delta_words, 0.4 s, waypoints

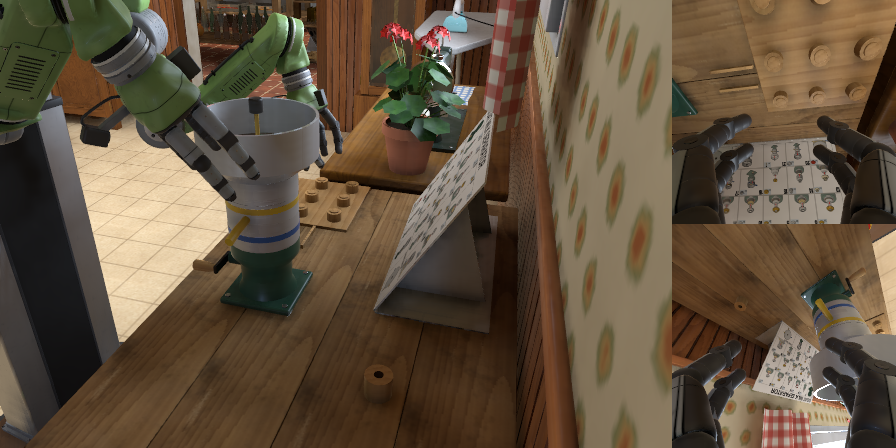R -140 256 610, 45 84 30, -56 0 83, 90, tips 18 -53 146, 18 53 147, -18 53 147, -18 -53 147. L -27 432 1080, 31 94 -15, 43 0 90, 69, tips 19 43 146, 18 -43 146, -18 -43 146, -18 42 146. Base. Camera 574, 0 48 88, 100 -1 0

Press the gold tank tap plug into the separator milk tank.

R left 8 down 53 near 46 tipnear 1 ccw 14 tipleft 2 open 1t500500500i500500500m500500500r500501500 L down 1 tipaway 0t500500500i500499500m500500500r500500500 B500500500
